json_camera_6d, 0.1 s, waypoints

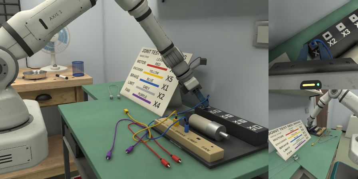R 282 51 945, 60 78 19, -3 26 -97, 31. Base. Camera 372, 1 -97 -26
{"arm": {"position": [0.282, 0.051, 0.945], "rotation": [0.800, -0.573, -0.176, -0.029, 0.256, -0.966], "gripper": 0.031}, "base": [0.000, 0.000, 0.000]}

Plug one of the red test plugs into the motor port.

{"arm": {"position": [0.282, 0.052, 0.945], "rotation": [0.804, -0.569, -0.172, -0.027, 0.255, -0.967], "gripper": 0.032}, "base": [0.000, 0.000, 0.000]}
